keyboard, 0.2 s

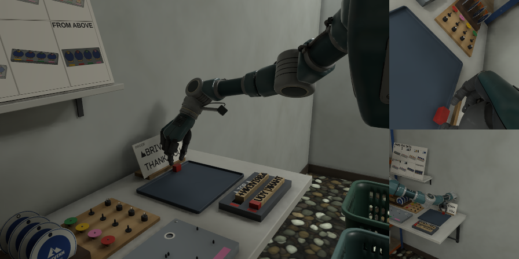R -66 365 906, -14 98 10, -60 0 -80, 18, tips 15 24 125, 15 70 126, 6 43 74, -10 40 66, -22 39 60. Base. Camera 412, -1 29 96, 100 3 0

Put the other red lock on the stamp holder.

> a1 f4
